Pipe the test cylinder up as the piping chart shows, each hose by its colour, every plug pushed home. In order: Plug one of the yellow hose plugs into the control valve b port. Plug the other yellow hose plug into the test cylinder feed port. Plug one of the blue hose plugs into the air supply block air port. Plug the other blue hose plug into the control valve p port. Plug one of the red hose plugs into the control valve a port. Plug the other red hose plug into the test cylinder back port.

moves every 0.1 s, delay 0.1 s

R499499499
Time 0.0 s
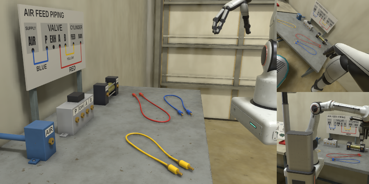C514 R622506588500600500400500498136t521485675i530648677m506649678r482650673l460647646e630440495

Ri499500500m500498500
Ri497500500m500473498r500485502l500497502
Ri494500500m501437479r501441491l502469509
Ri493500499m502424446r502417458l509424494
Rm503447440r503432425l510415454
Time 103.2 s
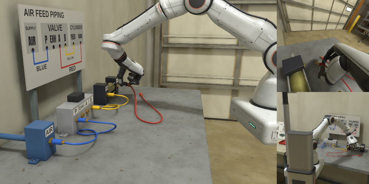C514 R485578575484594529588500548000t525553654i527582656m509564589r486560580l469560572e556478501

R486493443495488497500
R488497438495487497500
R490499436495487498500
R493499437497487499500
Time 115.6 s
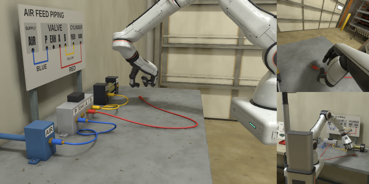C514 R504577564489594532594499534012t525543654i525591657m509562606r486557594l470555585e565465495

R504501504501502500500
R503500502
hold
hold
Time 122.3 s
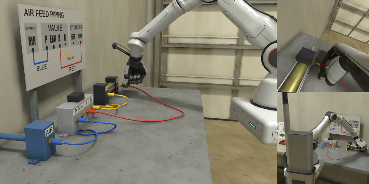C514 R482585591469595494527514595000t524550654i526580656m509563589r486560580l469559572e571467510

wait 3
R500498499
R499499499
R497499499
R495499500
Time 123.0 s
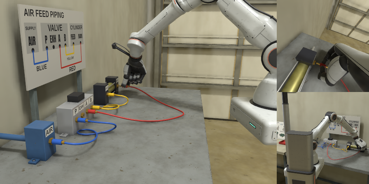C514 R481585591469595494527514595000t524550654i526580656m509563589r486560580l469559572e570467511

R496499500
R498499500
hold
R500498500
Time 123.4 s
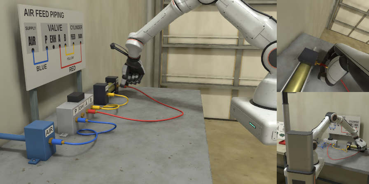C514 R479585591469595494527514595000t525550654i526580656m509563589r486560580l469559572e569469511

hold
hold
hold
R500499500500499500500
R498499500500499499500
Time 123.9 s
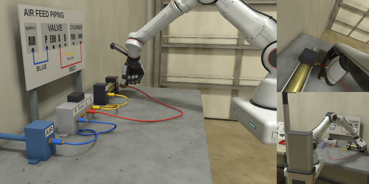C514 R479585591469595494526514595000t525550654i526580656m509563589r486560580l469559572e569469511

R496499500500499499500
R494499500
R493499501
R492498501
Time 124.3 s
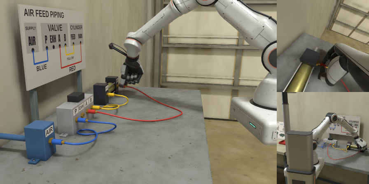C514 R478585592470595494526514596000t524550654i526580656m509563589r486560580l469559572e568470511

R492498500
R491498499
R490498499500499500500
R490499500
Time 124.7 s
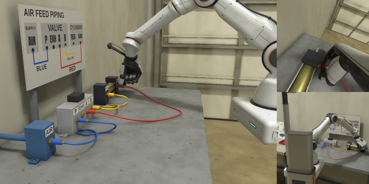C514 R476585592470595494526514596000t522551653i526580656m509563589r486560580l469559572e567472512

hold
R494499499
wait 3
R496499499
R498499499t503511496i502489495r500501499
